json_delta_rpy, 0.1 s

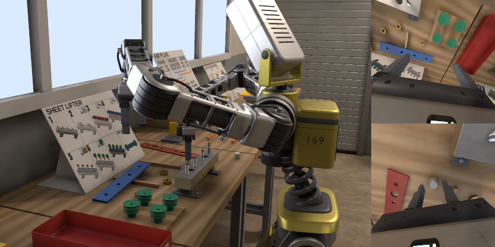R 377 -252 40, 0 0 -100, -30 95 0, 44. L 430 150 248, 0 0 -100, 0 100 0, 110. Base. Camera -4 1193 526, 25 -94 -24, -96 -27 2

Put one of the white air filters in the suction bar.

{"right": {"position": {"x": -0.3, "y": 0.3, "z": -1.8}}}
